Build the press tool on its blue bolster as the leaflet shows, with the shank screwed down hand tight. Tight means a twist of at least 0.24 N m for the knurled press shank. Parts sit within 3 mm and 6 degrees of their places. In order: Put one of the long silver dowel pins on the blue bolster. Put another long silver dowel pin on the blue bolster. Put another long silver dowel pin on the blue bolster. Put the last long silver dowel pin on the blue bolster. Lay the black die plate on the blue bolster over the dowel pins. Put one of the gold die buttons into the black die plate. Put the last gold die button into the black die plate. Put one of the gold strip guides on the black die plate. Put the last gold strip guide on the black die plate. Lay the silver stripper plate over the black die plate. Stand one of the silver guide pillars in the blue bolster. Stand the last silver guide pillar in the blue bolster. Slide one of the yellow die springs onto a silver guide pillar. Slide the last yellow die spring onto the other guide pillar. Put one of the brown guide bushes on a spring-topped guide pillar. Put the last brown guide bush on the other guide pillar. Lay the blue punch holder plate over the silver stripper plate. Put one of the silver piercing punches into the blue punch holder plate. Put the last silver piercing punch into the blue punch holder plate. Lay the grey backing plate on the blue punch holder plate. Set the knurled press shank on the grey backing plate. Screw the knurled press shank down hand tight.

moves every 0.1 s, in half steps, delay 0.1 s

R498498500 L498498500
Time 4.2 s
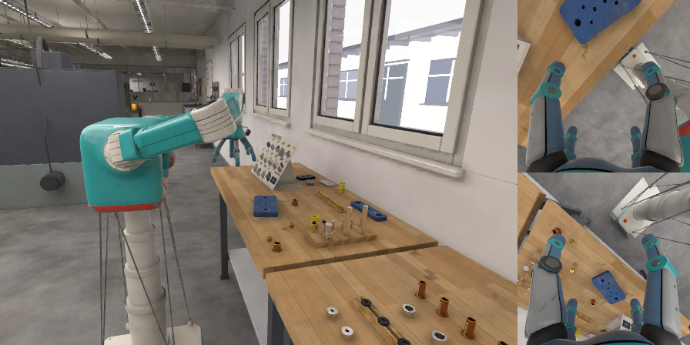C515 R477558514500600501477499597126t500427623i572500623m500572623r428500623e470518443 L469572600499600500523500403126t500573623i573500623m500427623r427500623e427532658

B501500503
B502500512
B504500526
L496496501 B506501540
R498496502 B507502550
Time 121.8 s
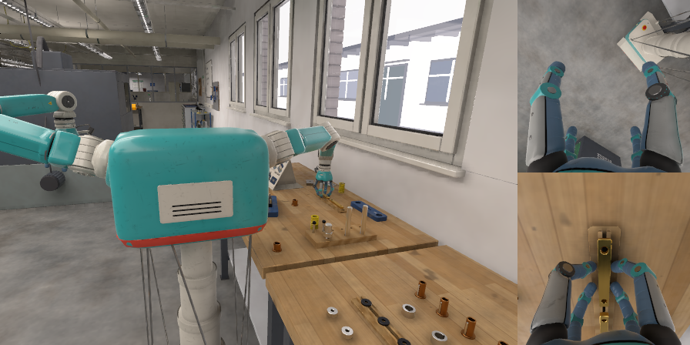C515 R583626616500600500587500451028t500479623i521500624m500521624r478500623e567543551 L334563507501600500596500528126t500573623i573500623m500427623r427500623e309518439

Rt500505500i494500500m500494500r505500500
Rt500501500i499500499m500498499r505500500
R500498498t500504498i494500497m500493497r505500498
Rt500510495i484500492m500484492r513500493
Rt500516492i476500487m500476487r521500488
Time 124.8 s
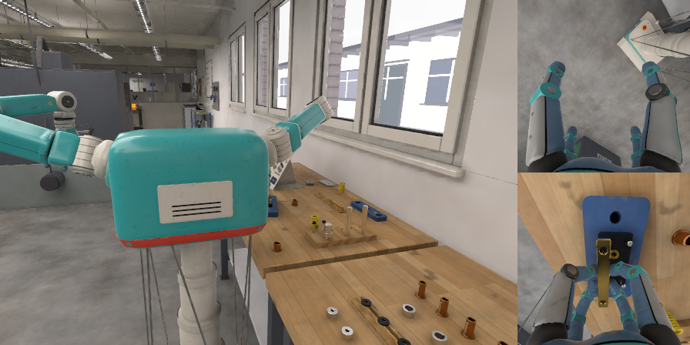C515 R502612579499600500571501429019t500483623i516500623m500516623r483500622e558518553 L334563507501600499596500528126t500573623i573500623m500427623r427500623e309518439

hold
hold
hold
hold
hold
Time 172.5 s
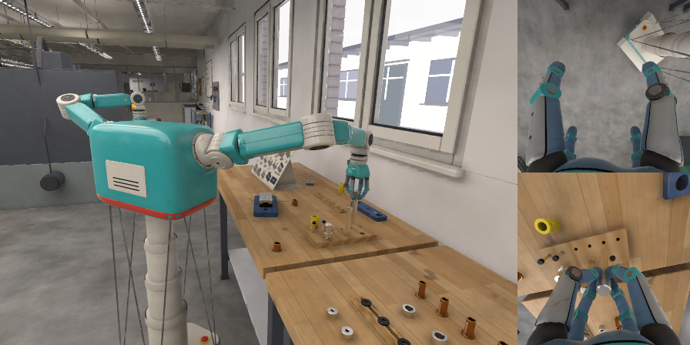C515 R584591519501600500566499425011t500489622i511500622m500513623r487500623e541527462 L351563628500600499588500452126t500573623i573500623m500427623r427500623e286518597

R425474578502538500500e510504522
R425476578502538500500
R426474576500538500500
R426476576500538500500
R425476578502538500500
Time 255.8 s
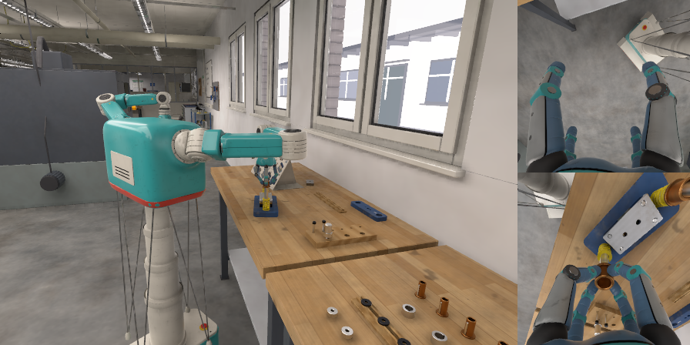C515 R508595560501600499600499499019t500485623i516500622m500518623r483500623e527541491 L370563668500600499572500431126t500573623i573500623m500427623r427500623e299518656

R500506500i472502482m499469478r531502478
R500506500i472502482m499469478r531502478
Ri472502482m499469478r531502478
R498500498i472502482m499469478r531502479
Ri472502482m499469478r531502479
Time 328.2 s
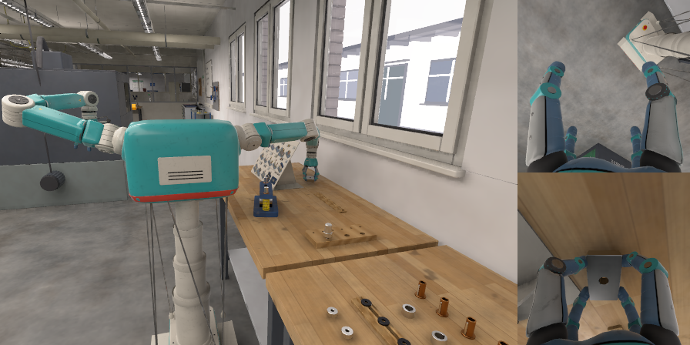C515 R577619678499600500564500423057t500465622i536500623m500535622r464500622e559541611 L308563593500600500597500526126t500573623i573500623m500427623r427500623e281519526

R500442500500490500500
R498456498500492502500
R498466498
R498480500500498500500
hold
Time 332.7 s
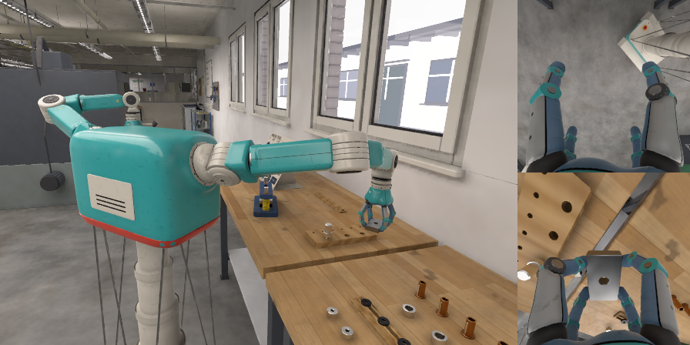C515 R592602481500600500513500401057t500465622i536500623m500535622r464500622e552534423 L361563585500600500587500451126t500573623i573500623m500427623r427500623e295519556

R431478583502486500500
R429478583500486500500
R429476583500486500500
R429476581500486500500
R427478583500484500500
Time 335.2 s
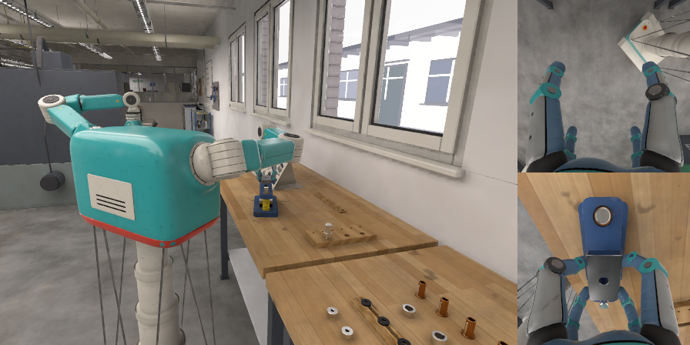C515 R508597580499600501570501428057t500465622i536500623m500535622r464500622e526548509 L361563585500600500587500451126t500573623i573500623m500427623r427500623e295519556

hold
R500494498
hold
hold
hold
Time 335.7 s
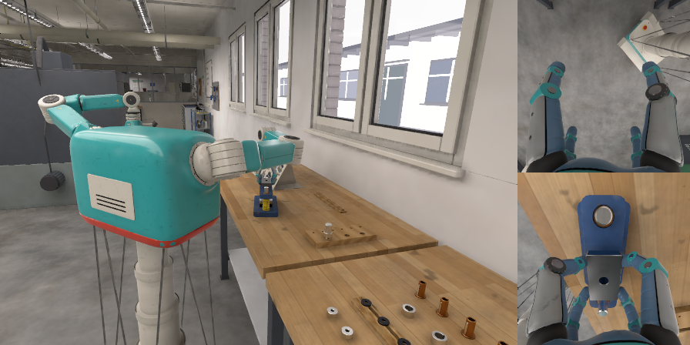C515 R508598580499600501570501429057t500465622i536500623m500535622r464500622e527549509 L361563586500600500587500451126t500573623i573500623m500427623r427500623e295519556

Rt500534483i452501470m501453470r547501470
Ri452501470m501453470r547501470
Ri452501469m501453470r547501470
Ri452501469m501453470r547501470
Ri452501469m501453470r547501470
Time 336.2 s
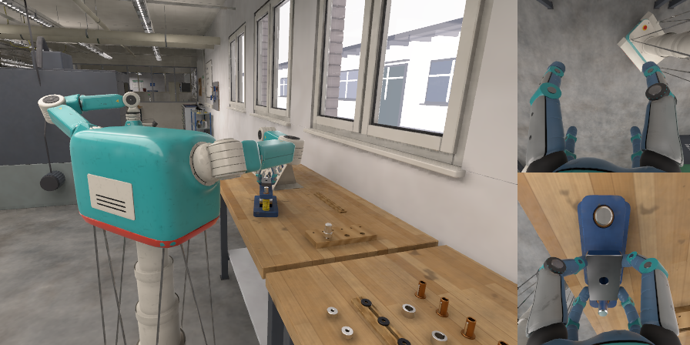C515 R508598580499600501570501429057t500465622i536500623m500535622r464500622e527549509 L361563586500600500587500451126t500573623i573500623m500427623r427500623e295519556

Ri452501469m501453470r547501470
Ri452501469m501453470r547501470
R498496498i452501469m501453470r547501470
R496498499498500498500i452501469m501453470r547501470
R496502501i452501469m501453470r547501470
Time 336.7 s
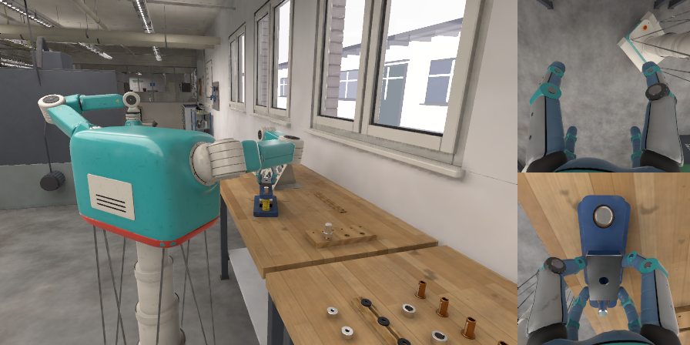C515 R508599580499600501570501429057t500465622i536500623m500535622r464500622e526549509 L361563585500600500587500451126t500573623i573500623m500427623r427500623e295519556

R498502502i452501469m501453470r547501470
R498504500i452501469m501453470r547501470
R498504498i452501469m501453470r547501470
R498504498i452501469m501453470r547501470
R498504498i452501469m501453470r547501470
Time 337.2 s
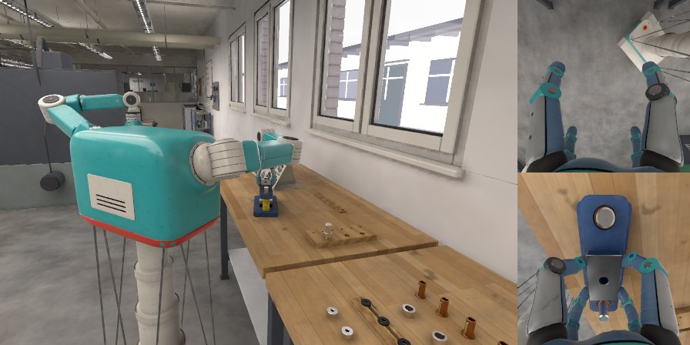C515 R507601580500600500570500429057t500465622i536500623m500535622r464500622e526550509 L361563585500600500587500451126t500573623i573500623m500427623r427500623e295519556

R498504498i452501469m501453470r547501470
R498506500i452501469m501453470r547501470
R498504500i452501469m501453470r547502470
Ri452501469m501453470r547502470
Ri452502469m501453470r547502470
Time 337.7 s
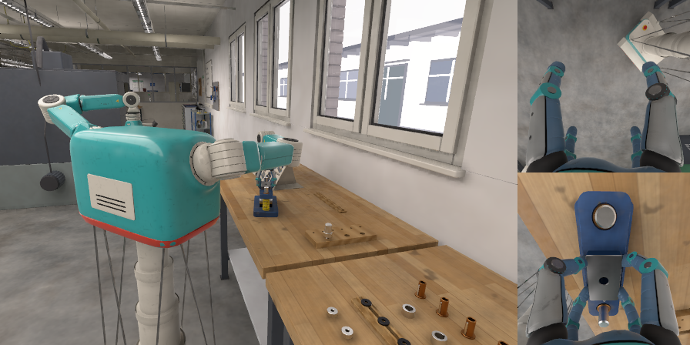C515 R507603580500600500570500429057t500465622i536500623m500536622r464500622e526551509 L361563585500600500587500451126t500573623i573500623m500427623r427500623e295519556

Ri452502469m501453470r547502470
Ri452502469m501453470r547502470
R498498500t500527489i461501480m501461480r539501481
Rt500510497i485501496m500485496r515501496
Rt500499500i501500500m500501500r499500500
Rt500498500i502500500m500502500r498500500
Rt500497500i502500500m500502500r498500500
Rt500497500i503500500m500503500r497500500
Rt500494500i505500500m500505500r494500500
Rt500494500i506500500m500506500r493500500
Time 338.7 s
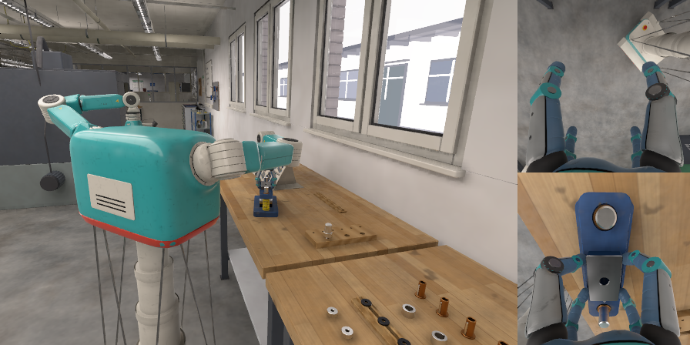C515 R507603580500600500570500429067t500460622i541500623m500540623r460500623e525551509 L361563585500600500587500451126t500573623i573500623m500427623r427500623e295519556

Rt500496500i504500500r496500500
R500498498i501500500m500502500
Rt500500501m500500501
hold
hold
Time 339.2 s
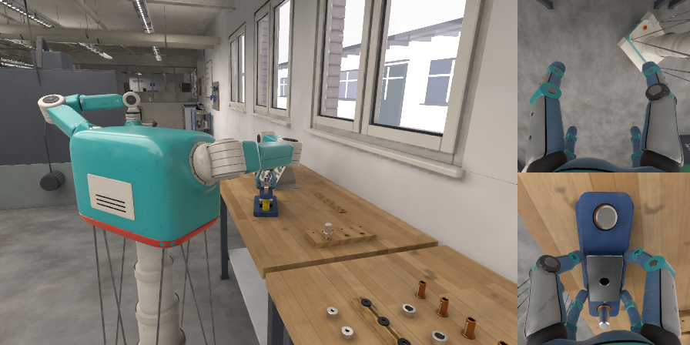C515 R507603580500600500570500429076t500456623i545500623m500545623r456500623e525551509 L360563585500600500587500451126t500573623i573500623m500427623r427500623e295519556

Rm500499500
hold
hold
R500472498
R501446496t500504500i496500501m500496500r504500501
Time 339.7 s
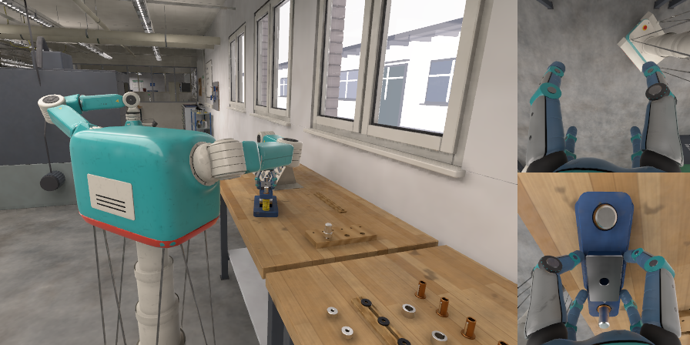C515 R507601580500600500570500429075t500456623i545500623m500544623r456500623e526550509 L361563585500600500587500451126t500573623i573500623m500427623r427500623e295519556

R507426485t500512500i488500501m500488500r512500501
R518422469t500512500i488500500m500488500r512500500
R532442445t500512500i488500500m500488500r512500500
R546472423t500504499i496500499m500497499r504500499
R554500412t500511496i484500495m500484495r516500495
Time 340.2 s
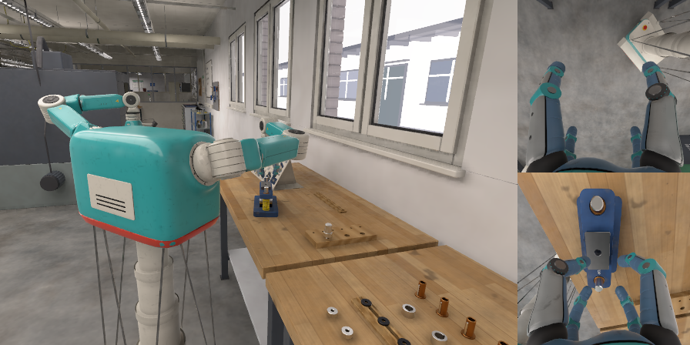C515 R514586569500600501570500429048t500470623i531500623m500531623r469500623e536543500 L360563586500600499587500451126t500573623i573500623m500427623r427500623e295519556

R554512410t500504500i496500500m500496500r503500500
R552516412t500503501i497500501m500497501r503500501
R552516410t500503500i494500499m500494499r506500499
R554516410t500518492i474500487m500474488r526500488
R554516410t500504498i494500498m500494498r506500498
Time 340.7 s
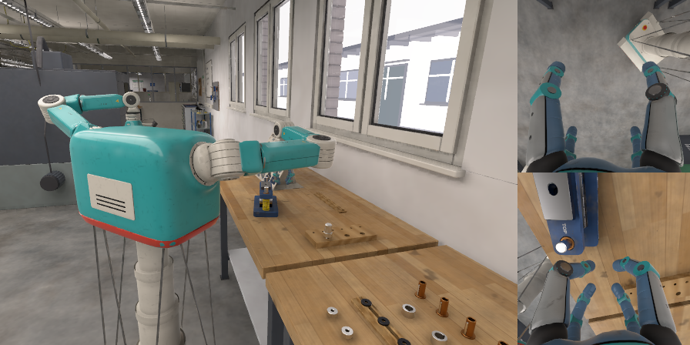C515 R528590547500600501570500429032t500477622i522500622m500522622r478500622e551545475 L360563585500600499587500451126t500573623i573500623m500427623r427500623e295519556

R554518412t500494502i508500503m500508503r493500503
R552518412t500489505i515500507
R552516412
R554516410
R554516410500498500500
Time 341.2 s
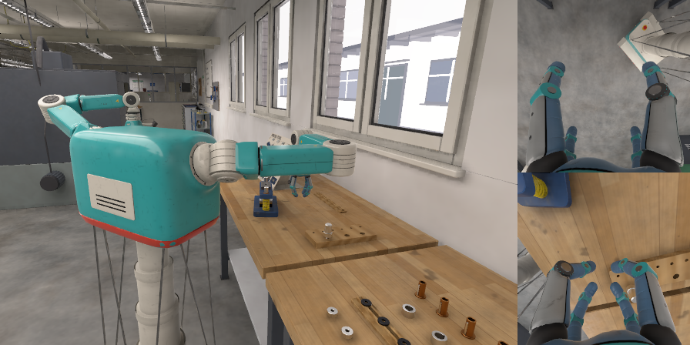C515 R543596523501600501570500429036t500475623i524500623m500524623r476500623e556543448 L360563585500600499587500451126t500573623i573500623m500427623r427500623e295519556

R552516412
R549516417
R546514423498500502500
R540510434
R534508447
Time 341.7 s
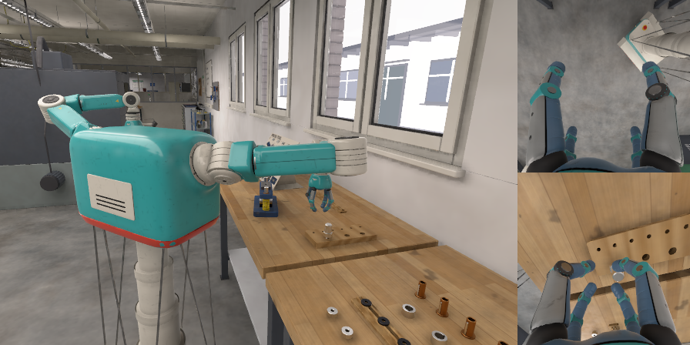C515 R557601501500600500571500430037t500475623i525500623m500525623r476500623e553535427 L360563585500600500587500451126t500573623i573500623m500427623r427500623e295519556

R525506460
R517504471
R509502485
hold
hold
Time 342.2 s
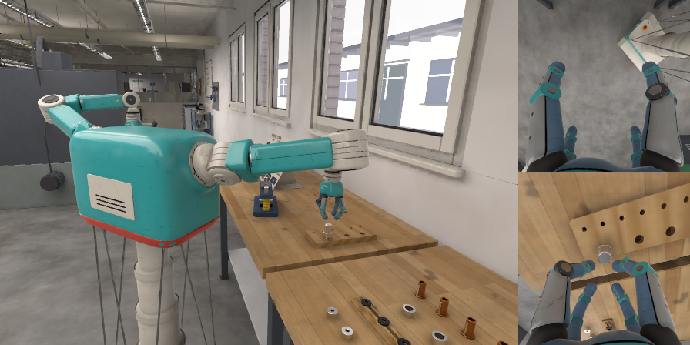C515 R562603493500600500571500430037t500475623i525500623m500525623r476500623e551532423 L360563585500600500587500451126t500573623i573500623m500427623r427500623e295519556

hold
hold
hold
hold
hold
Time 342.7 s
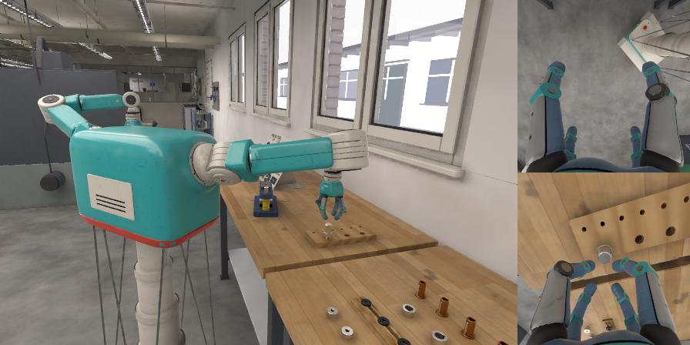C515 R562603493500600500571500430037t500475623i525500623m500525623r476500623e551533423 L360563585500600500587500451126t500573623i573500623m500427623r427500623e295519556

R499510506
R500524512
R502534513
R502536511
R501534504
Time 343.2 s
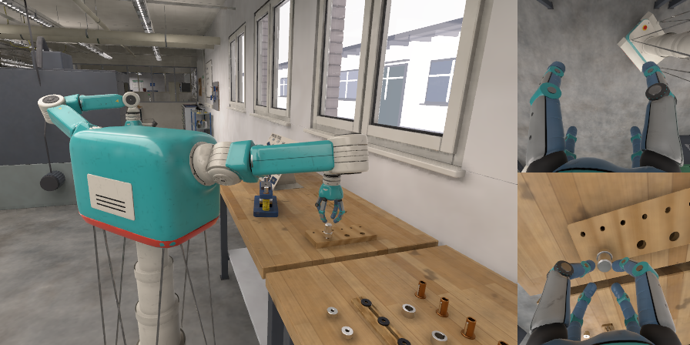C515 R562610496500600500571500430037t500475623i525500623m500525623r476500623e553537426 L360563585500600500587500451126t500573623i573500623m500427623r427500623e295519556

R500530500
R500522498
R498516498
R498508500
hold
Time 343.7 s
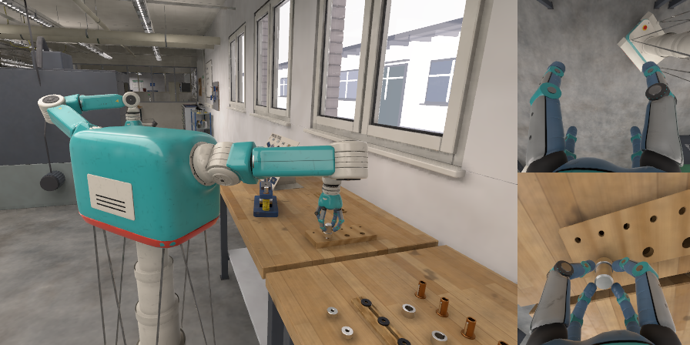C515 R562616496500600500571500430037t500475623i525500623m500525623r476500623e554540427 L360563585500600500587500451126t500573623i573500623m500427623r427500623e295519556

hold
Rt500505500i496500500m500497500r503500500
Ri495500500m500496500r504500500
Rt500505500i495500500m500496500
Rt500505500i495500500m500496500r504500500
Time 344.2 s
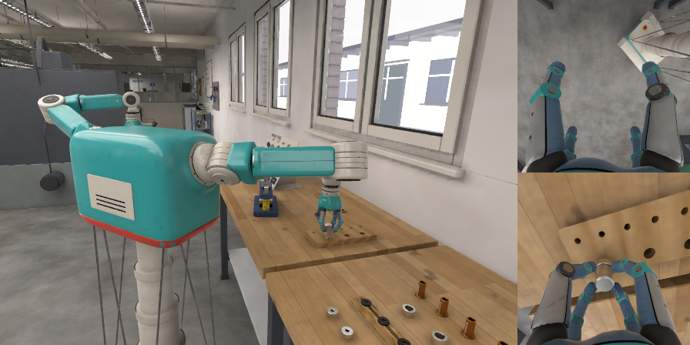C515 R562616496500600500571500430030t500479623i522500623m500523623r478500623e554540427 L360563585500600500587500451126t500573623i573500623m500427623r427500623e295519556

Rt500505500i495500500m500496500r504500500
Rt500505500i495500500m500496500r504500500
Rt500506499i494500499m500496500r504500500
Rt500501499i498500499m500499500r501500500
Rt500514492i479500488m500480489r519500490
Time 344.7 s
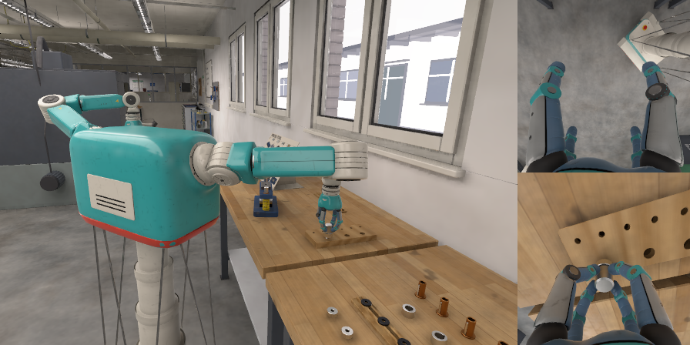C515 R562616496500600500571500430022t500484624i517500624m500520624r482500623e554540427 L360563585500600500587500451126t500573623i573500623m500427623r427500623e295519556

Rt500526482i464500472m500464473r535500474
Rt500533473i457500457m500457459r542500459
Rt500530476i460500462m500459463r539500464
Rt500524483i465500472m500464472r534500473
Rt500522485i467500475m500466475r532500476
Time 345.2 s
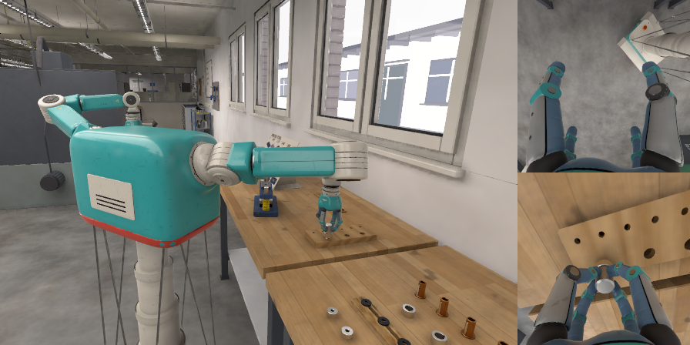C515 R562616496500600500571500430018t500487622i515500622m500518622r484500622e554540427 L360563585500600500587500451126t500573623i573500623m500427623r427500623e295519556

hold
R500492498
R500472500
R495450505500502500500
R481442527500514500500
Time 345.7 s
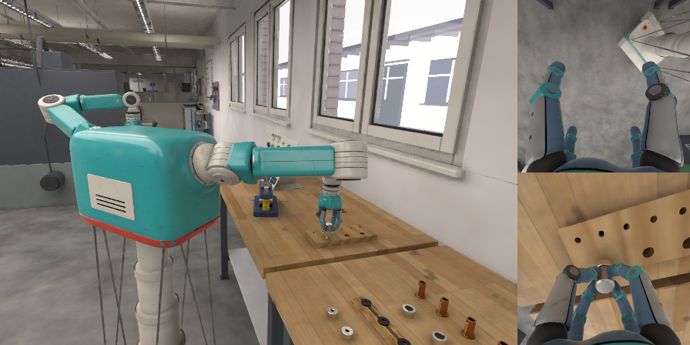C515 R562612496500600500571500429018t500487622i515500622m500518622r484500622e553538426 L361563585500600500587500451126t500573623i573500623m500427623r427500623e295519556

R465442551500526500500
R453452571500532500500t500525482i464501469m500462469r535501471
R447462580500536500500t500528479i461501464m500459464r538501466
R445466584500536500500t500530476i459501459m500457459r540501461e510520583
R445466584500536500500i459501459r540501461e505514588
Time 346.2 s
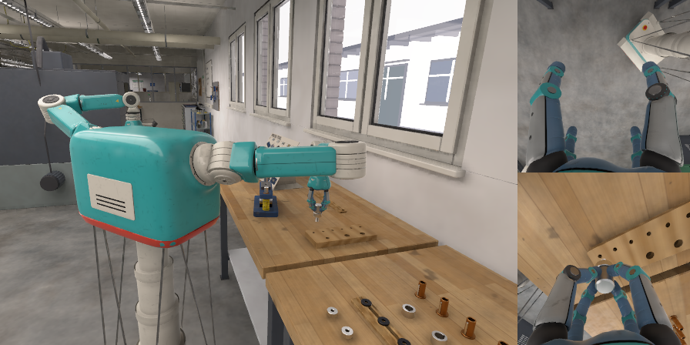C515 R549599515499600500547500412018t500487622i515500622m500518622r484500622e556542442 L361563585500600500587500451126t500573623i573500623m500427623r427500623e295519556

R447466584500536500500i459501459r540501461
R445466584500536500500i459501459r540501461
R445466584502536500500
R445466584502536500500
R445466582500536500500
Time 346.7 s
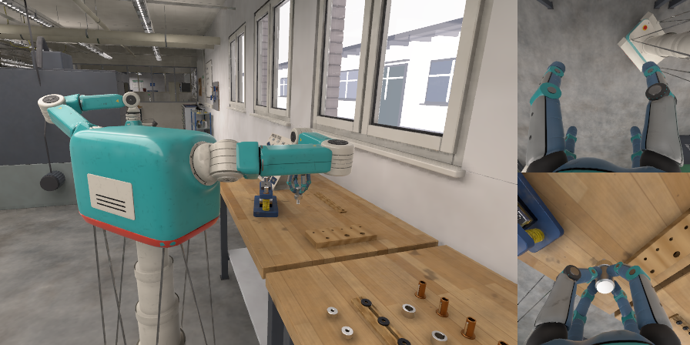C515 R536592536499600501518501402017t500487622i515500622m500518622r484500622e554545468 L360563585500600500587500451126t500573623i573500623m500427623r427500623e295519556

R445466582500536500500
R445466584500536498500
R445464584500536498500
R443464583502536500500
R445466582502536500500i459501459m500457458r540501461
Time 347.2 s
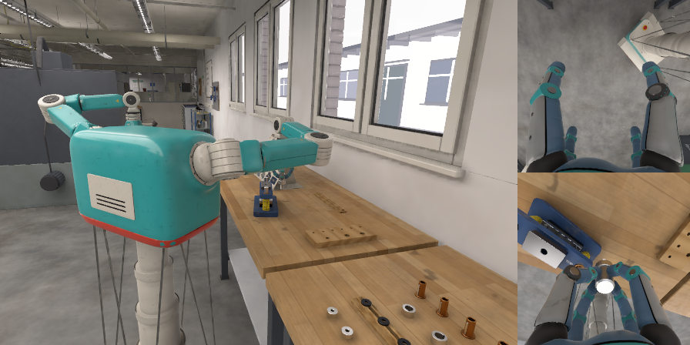C515 R521583559499600500484500401017t500487622i515500622m500518622r484500622e542542493 L360563585500600500587500451126t500573623i573500623m500427623r427500623e295519556

R448468576500534500500i459501459r540501461
R451474571500532500500i459501459r540501461
R459496558502528500500i459501459r540501461
R473518540502522500500i459502459r540502461
R486526520500516500500i459502459r540502461
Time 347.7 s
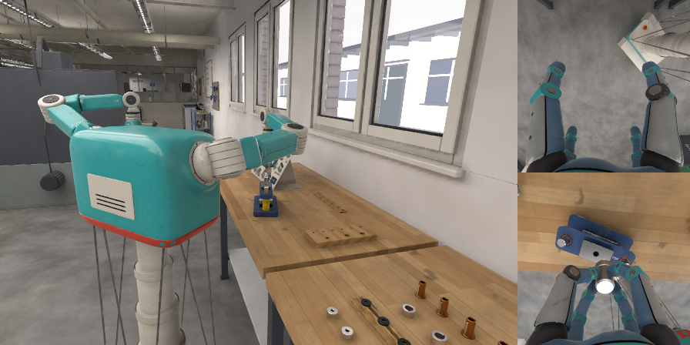C515 R508580578498600501455500411017t500487622i515500622m500518622r484500622e526539509 L360563586500600500587500451126t500573623i573500623m500427623r427500623e295519556

R495524505500510500500i459502459r540502461
R498514500i459502460r540502461
Rt500529477i459502460r540502461
Ri459502459r540502461
Ri459502459r540502461
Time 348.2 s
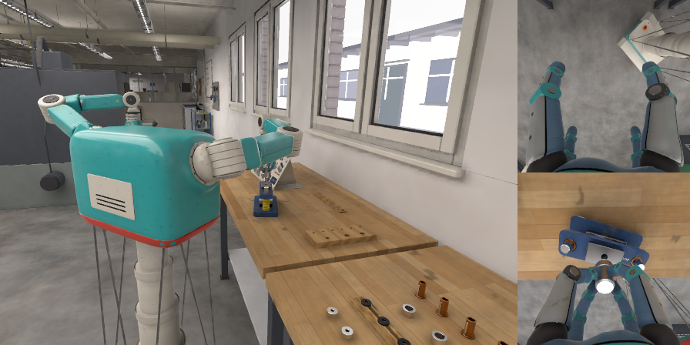C515 R507584580498600500450499414017t500487622i515500622m500518622r484500622e525541510 L360563585500600500587500451126t500573623i573500623m500427623r427500623e295519556

Ri459502460r540502461
Ri459502460r540502461
Ri459502460r540502461
Ri459502460r540502461
R500496498500502500500i459502459r540502461
Ri459502459m500457457r540502461
Ri459502459r540502461
Ri459502459r540502461
Ri459502459r540502461
Ri459502459r540502461
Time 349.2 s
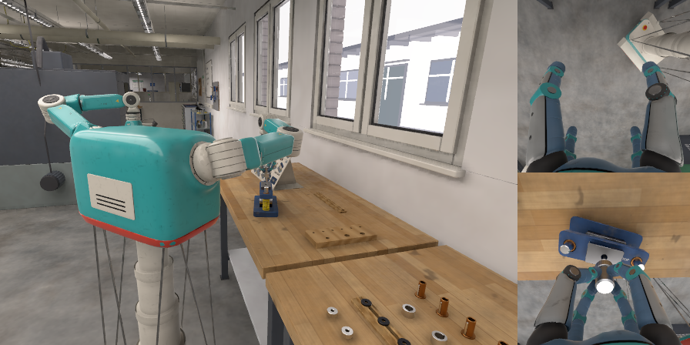C515 R507584580498600500449499414017t500487622i515500622m500518622r484500622e526541510 L360563585500600500587500451126t500573623i573500623m500427623r427500623e295519556

R500498498i459502460r540502461
R500504500498500500500i459502460r540502461
R500506500i459502460r540502461
R500506500498500502500t500529478i459502460r540502461
R502506498498500502500i459502460r540502461
R500506498i459502460r540502461
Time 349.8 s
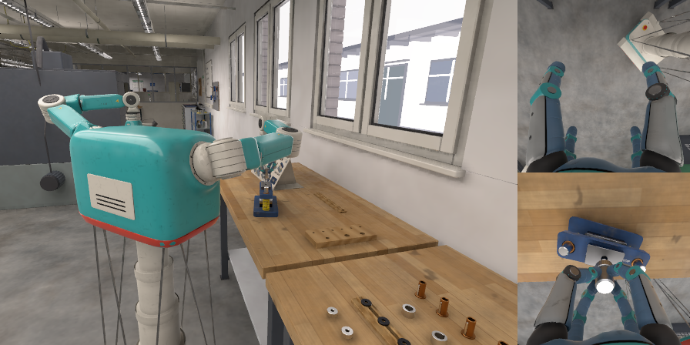C515 R508587580497600499449498414017t500487622i515500622m500518622r484500622e525542510 L360563585500600500587500451126t500573623i573500623m500427623r427500623e295519556

R500506498i459502460r540502461
R498506498i459502460m500457456r540503461
R498504498i459503460r540503461
R500504500i459503460r540503461
R500506500t500528478i459503460r540503461
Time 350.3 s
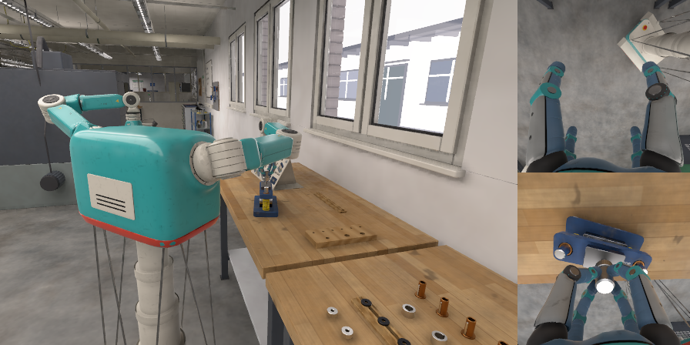C515 R508590580497600498449497414017t500487622i515500622m500518622r484500622e525544510 L360563585500600500587500451126t500573623i573500623m500427623r427500623e295519556

R498506498i459503460r540503461
R498506498i459503459r540503460
R498506498i459503460r540503461
R498506498i459503460r540503461
R498504498i459503459r540503460
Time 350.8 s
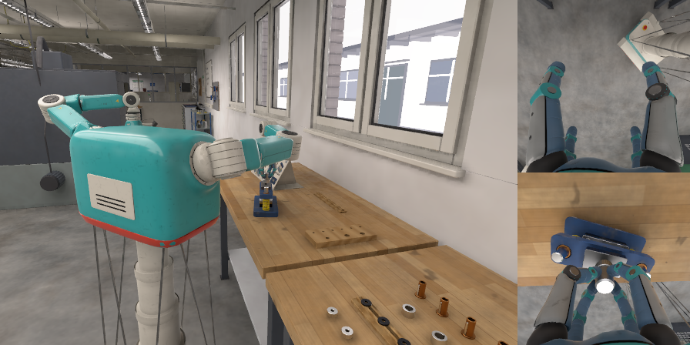C515 R508592580498600498449497414017t500487622i515500622m500518622r484500621e525545510 L360563585500600500587500451126t500573623i573500623m500427623r427500623e295519556

Ri459503460r540503461
Ri459503460r540503461
Rt500528479i459503460m500457457r540503461
R498496500i459503460r540503461
Ri459503460r540503461
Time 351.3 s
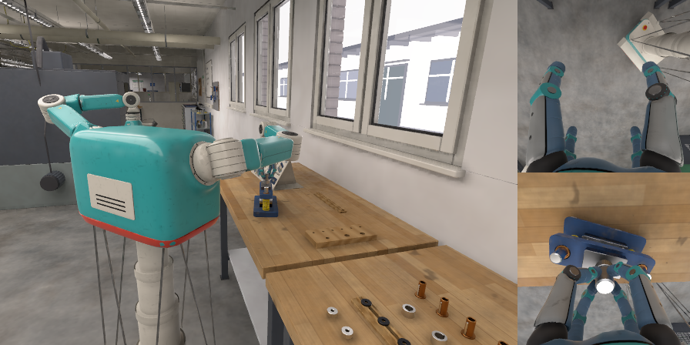C515 R508592580498600498449497414017t500487622i515500622m500518622r484500621e525545510 L360563585500600500587500451126t500573623i573500623m500427623r427500623e295519556

Ri459503459m500457456r540503461
Ri459503459r540503461
Ri459503459r540503461
Ri459503460r540503461
R498496500498516500500i459503459r540503461
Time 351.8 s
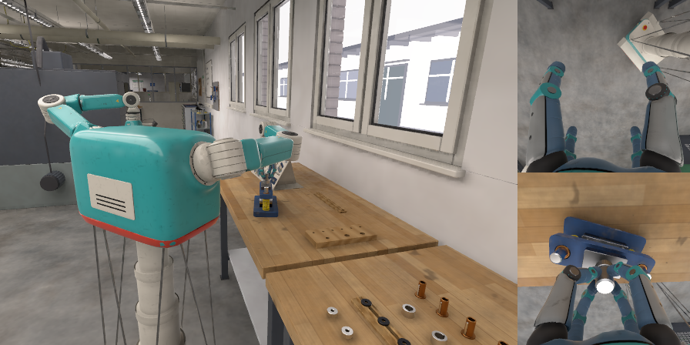C515 R508592580497600498449497414017t500487622i515500622m500518622r484500621e525545510 L361563585500600500587500451126t500573623i573500623m500427623r427500623e295519556

R498498500498554500500i459503459r540503461
R498498500498582498500i459503459r540503461
R498498500498592498500i459503459r540503461
R498498500496594497500i459503459r540503461
R498498502496594497500i459503459r540503461
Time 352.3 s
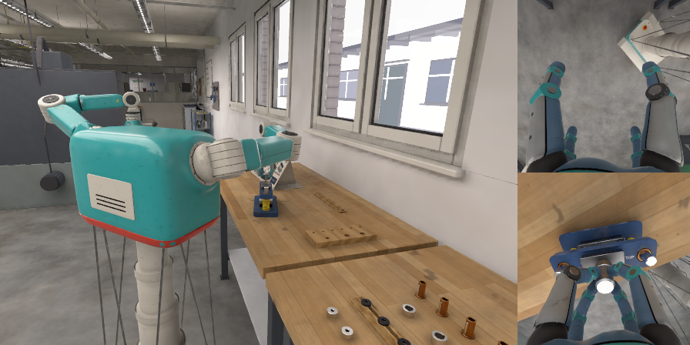C515 R508593580497600498406497466017t500487622i515500622m500518622r485500621e525545510 L360563585500600500587500451126t500573623i573500623m500427623r427500623e295519556

R498498502498594498500i459503459r540503461
R498498502498592498500i458503459r540503462
R497498504498594498500i458503459r540503462
R497498504497594495500i458503459r540503462
R497498504496592497500i458503459r540503462
